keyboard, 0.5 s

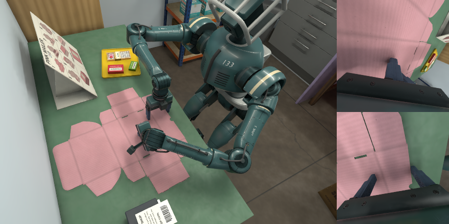R 9 810 620, -3 100 -1, 87 3 50, 94. L -65 806 500, -32 76 56, -38 -65 66, 0. Base. Camera 823, 6 79 61, 100 -7 0

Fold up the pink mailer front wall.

R> a1 x5
